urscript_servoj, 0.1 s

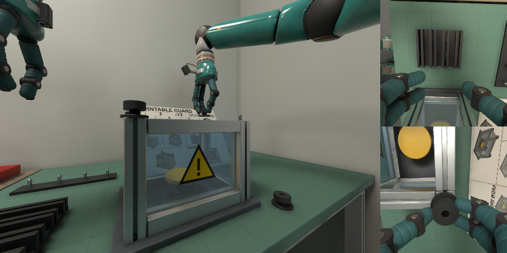R joints 126 59 -81 72 -72 102 -149, 575 -199 232, 0 0 -100, 98 19 0, 23, tips 0 -20 145, 12 21 146, -12 19 146. L joints 135 72 -86 105 -61 95 70, 448 172 237, 0 0 -100, 99 13 0, 43, tips 0 31 145, 12 -30 146, -12 -30 146. Torso joints 419. Base. Head -17 0. Camera 187 -27 174, 96 -30 0, -30 -96 0
servoj([2.2034, 1.0366, -1.4106, 1.2601, -1.2485, 1.7721, -2.5985]) # right
rq_move(209) # right
set_thumb([0.000, -0.020, 0.145]) # right
set_index([0.012, 0.021, 0.146]) # right
set_middle([-0.012, 0.019, 0.146]) # right
servoj([2.3592, 1.2529, -1.4950, 1.8359, -1.0691, 1.6557, 1.2269]) # left
rq_move(167) # left
set_thumb([0.000, 0.031, 0.145]) # left
set_index([0.012, -0.030, 0.146]) # left
set_middle([-0.012, -0.030, 0.146]) # left
set_torso([0.419])
set_base([0.000, 0.000, 0.0000])
set_head([-0.2998, -0.0001])

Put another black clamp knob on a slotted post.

servoj([2.1999, 1.0379, -1.4106, 1.2648, -1.2502, 1.7682, -2.5968]) # right
rq_move(239) # right
set_thumb([0.000, -0.007, 0.141]) # right
set_index([0.012, 0.011, 0.143]) # right
set_middle([-0.012, 0.010, 0.143]) # right
set_index([0.012, -0.029, 0.146]) # left
set_middle([-0.012, -0.029, 0.146]) # left
set_base([0.000, 0.000, -0.0002])
set_head([-0.2970, -0.0003])
